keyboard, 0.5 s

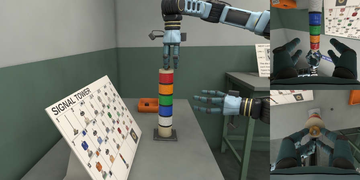R 143 99 756, 0 100 0, 28 0 96, 28, tips 19 -22 131, 19 22 131, -19 10 128, -19 -11 128. L 241 219 676, -81 0 59, -59 0 -81, 76, tips 19 46 131, 19 -46 131, -19 -46 131, -19 46 131. Base. Camera 407, 0 25 97, 100 2 0

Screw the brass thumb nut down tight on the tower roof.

R> a8 w18 q64 z5 middle 0 9 2 ring 0 -9 2
